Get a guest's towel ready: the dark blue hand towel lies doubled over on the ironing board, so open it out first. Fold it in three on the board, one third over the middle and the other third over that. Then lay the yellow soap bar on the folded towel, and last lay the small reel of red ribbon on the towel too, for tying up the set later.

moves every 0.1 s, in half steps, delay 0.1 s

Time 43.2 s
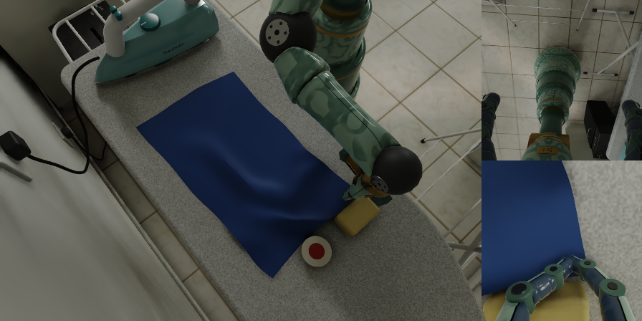C569 R551661295492599510578500563000t500504595i500506598e520614343 L618576354500600500422500437083t500550596i500451597e651552404

hold
hold
hold
hold
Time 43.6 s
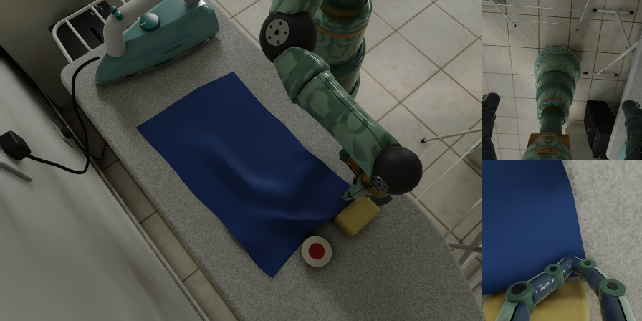C569 R551661295492599510578500563000t500504595i500506598e520614343 L618576354500600500422500437083t500550596i500451597e651552404

hold
hold
hold
hold
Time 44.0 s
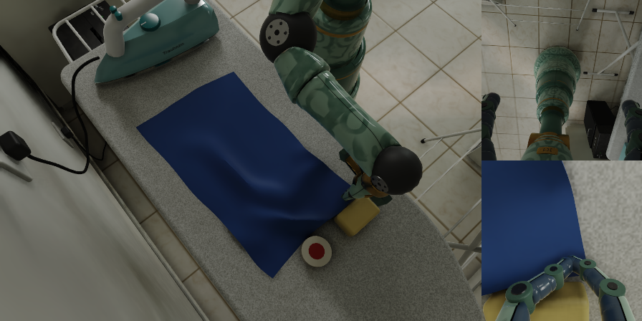C569 R551661295492599510578500563000t500504595i500506598e520614343 L618576354500600500422500437083t500550596i500451597e651552404

hold
hold
hold
hold
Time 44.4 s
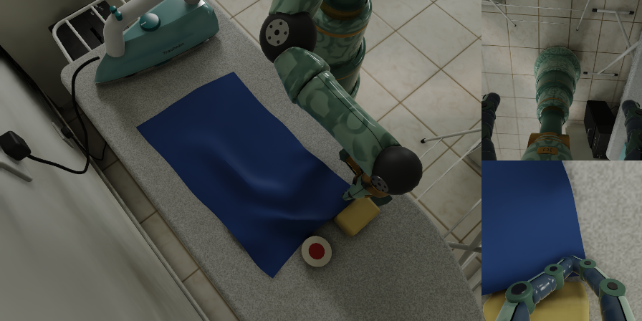C569 R551661295492599510578500563000t500504595i500506598e520614343 L618576354500600500422500437083t500550596i500451597e651552404

hold
hold
hold
hold
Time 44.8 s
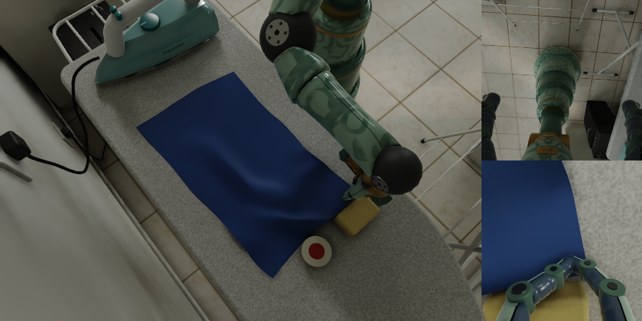C569 R551661295492599510578500563000t500504595i500506598e520614343 L618576354500600500422500437083t500550596i500451597e651552404

hold
hold
hold
hold
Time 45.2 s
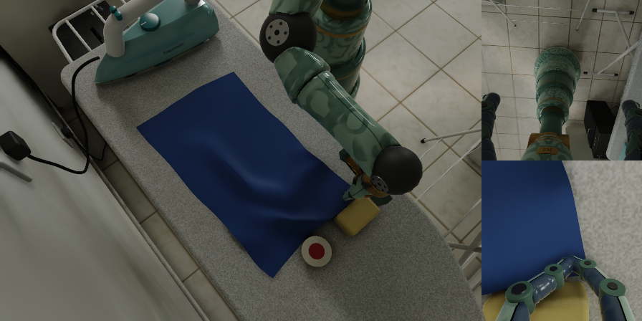C569 R551661295492599510578500563000t500504595i500506598e520614343 L618576354500600500422500437083t500550596i500451597e651552404

hold
hold
hold
hold
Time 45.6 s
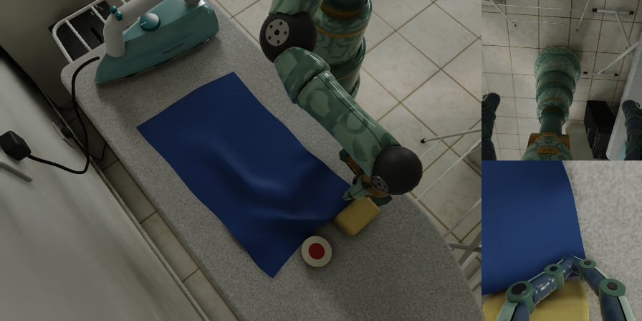C569 R551661295492599510578500563000t500504595i500506598e520614343 L618576354500600500422500437083t500550596i500451597e651552404

hold
hold
hold
hold
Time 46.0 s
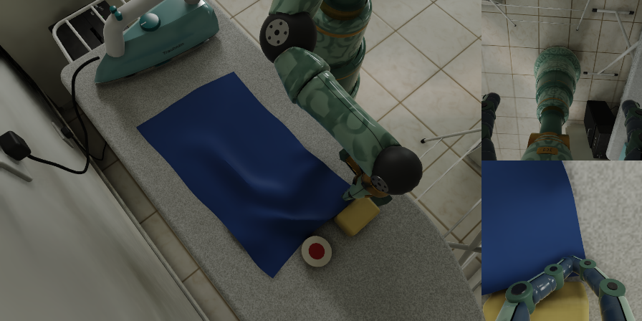C569 R551661295492599510578500563000t500504595i500506598e520614343 L618576354500600500422500437083t500550596i500451597e651552404

hold
hold
hold
hold
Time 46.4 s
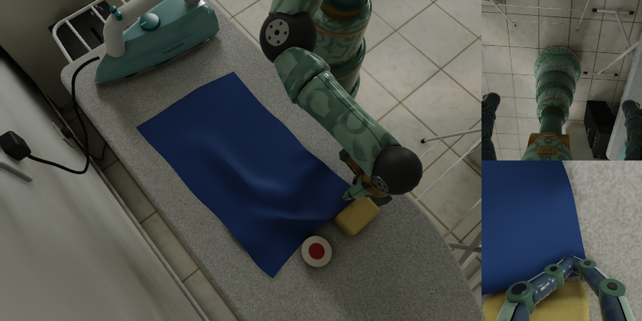C569 R551661295492599510578500563000t500504595i500506598e520614343 L618576354500600500422500437083t500550596i500451597e651552404

hold
hold
hold
hold
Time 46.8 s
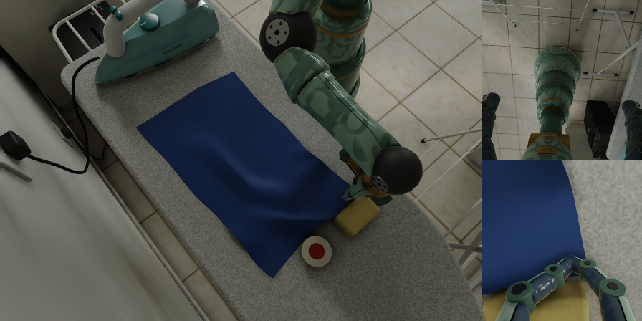C569 R551661295492599510578500563000t500504595i500507598e520614343 L618576354500600500422500437083t500550596i500451597e651552404

hold
hold
hold
hold
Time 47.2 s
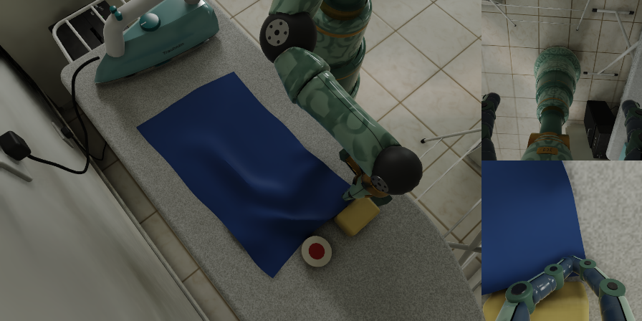C569 R551661295492599510578500563000t500504595i500506598e520614343 L618576354500600500422500437083t500550596i500451597e651552404

hold
hold
hold
hold
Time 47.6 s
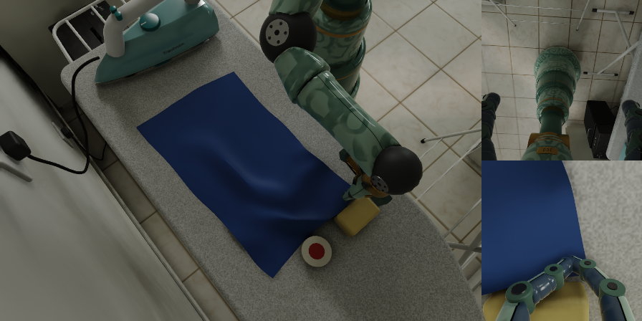C569 R551661295492599510578500563000t500504595i500506598e520614343 L618576354500600500422500437083t500550596i500451597e651552404

hold
hold
hold
hold
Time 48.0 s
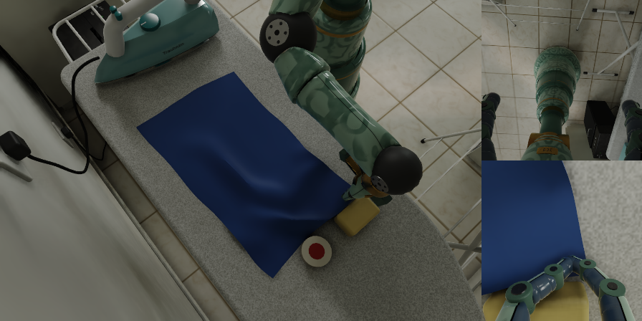C569 R551661295492599510578500563000t500504595i500506598e520614343 L618576354500600500422500437083t500550596i500451597e651552404

hold
hold
hold
hold
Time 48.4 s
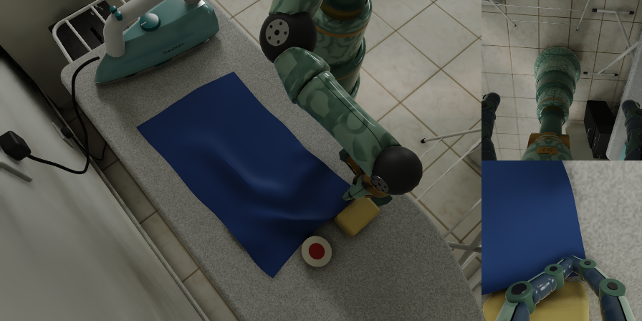C569 R551661295492599510578500563000t500504595i500506598e520614343 L618576354500600500422500437083t500550596i500451597e651552404

hold
hold
hold
hold
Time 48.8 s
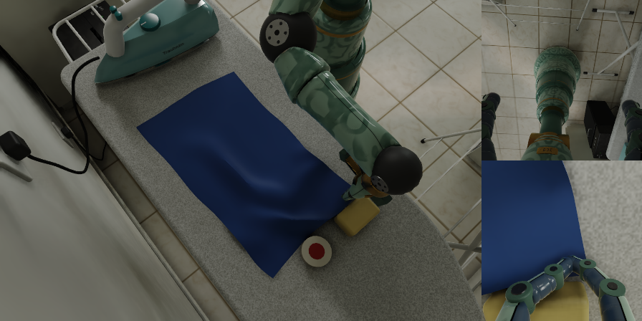C569 R551661295492599510578500563000t500504595i500506598e520614343 L618576354500600500422500437083t500550596i500451597e651552404

hold
hold
hold
hold
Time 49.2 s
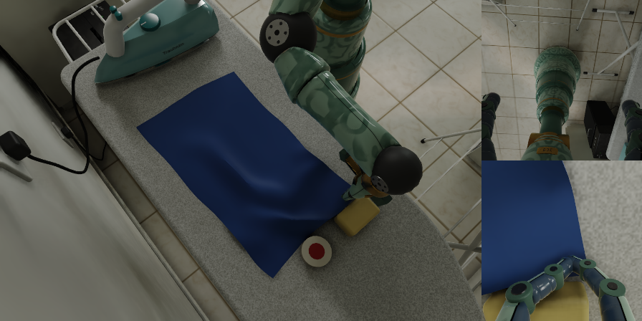C569 R551661295492599510578500563000t500504595i500506598e520614343 L618576354500600500422500437083t500550596i500451597e651552404

hold
hold
hold
hold
